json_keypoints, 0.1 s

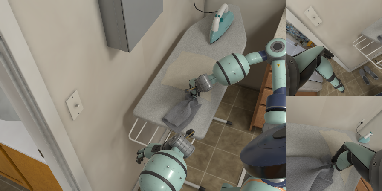R 465 -439 912, 1 -1 -100, 58 -81 1, 0, tips 15 39 125, 21 51 126, 4 48 125, -13 47 122. L 426 52 1061, 0 0 -100, -100 0 0, 96, tips 15 12 123, 21 -106 124, 4 -106 125, -13 -107 122. Camera 117 577 2097, 36 -57 -74, -89 -45 -8
{"right": {"points": [463.5, -438.0, 1031.5, 459.2, -430.5, 911.4, 470.8, -446.8, 911.7], "thumb": [14.9, 39.2, 124.9], "index": [21.1, 51.4, 126.0], "middle": [3.6, 48.4, 124.9], "ring": [-12.8, 46.8, 121.6]}, "left": {"points": [426.2, 51.5, 1181.2, 368.2, 51.7, 1061.3, 484.2, 51.6, 1061.2], "thumb": [15.0, 12.0, 123.1], "index": [21.1, -105.6, 124.2], "middle": [4.0, -106.2, 125.3], "ring": [-12.6, -106.9, 121.5]}}

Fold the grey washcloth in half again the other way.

{"right": {"points": [464.2, -439.1, 1032.2, 458.6, -432.3, 912.1, 472.8, -446.4, 912.3], "thumb": [19.2, 73.8, 107.6], "index": [18.9, 29.1, 115.2], "middle": [4.9, 39.3, 119.8]}, "left": {"points": [426.2, 51.6, 1181.2, 368.3, 51.8, 1061.2, 484.3, 51.7, 1061.2]}}
